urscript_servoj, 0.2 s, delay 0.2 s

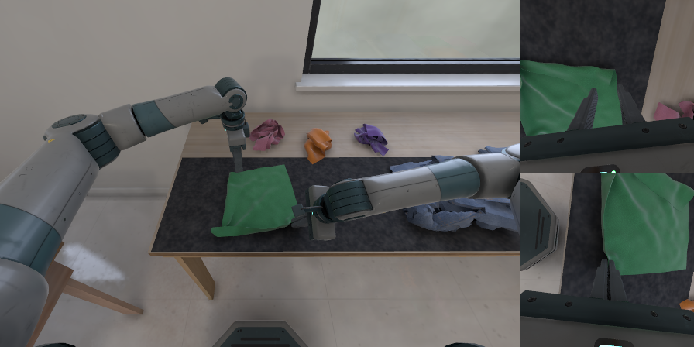R joints 76 43 -105 138 -137 69 10, 456 -112 27, 29 26 -92, 95 0 31, 2. L joints 77 21 -82 85 77 -92 -14, 658 78 79, 0 0 -100, 97 23 0, 40. Torso joints 707. Base. Head 0 49. Camera 134 -1 629, 66 0 -75, 0 -100 0
servoj([1.3218, 0.7551, -1.8405, 2.4007, -2.3847, 1.2084, 0.1822]) # right
rq_move(251) # right
servoj([1.3441, 0.3666, -1.4296, 1.4831, 1.3521, -1.6114, -0.2452]) # left
rq_move(174) # left
set_torso([0.707])
set_base([0.000, 0.000, 0.0000])
set_head([-0.0003, 0.8512])

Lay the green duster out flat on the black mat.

servoj([1.3215, 0.7551, -1.8405, 2.4010, -2.3858, 1.2088, 0.1826]) # right
rq_move(255) # right
servoj([1.3148, 0.3626, -1.4661, 1.4647, 1.3299, -1.5606, -0.5815]) # left
